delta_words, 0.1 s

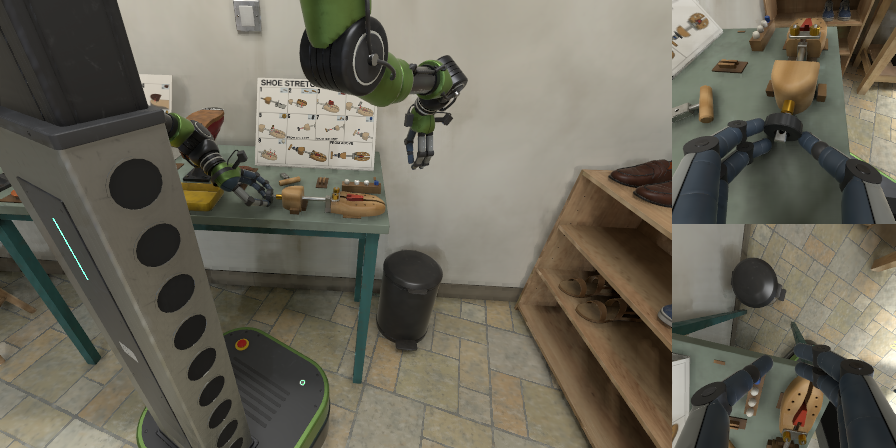R 229 347 840, 1 100 0, 28 -1 -96, 23, tips 0 -21 146, 12 19 146, -12 19 146. L -191 439 784, 76 62 17, 9 16 -98, 32, tips 0 24 145, 12 -29 147, -12 -20 145. Base. Camera 1265, 1 56 83, 100 -2 0

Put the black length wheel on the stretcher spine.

R right 0 close 1t500500500i500500500m500500500 L right 5 up 1 close 15t500494499i500509498m500499500 B500500500
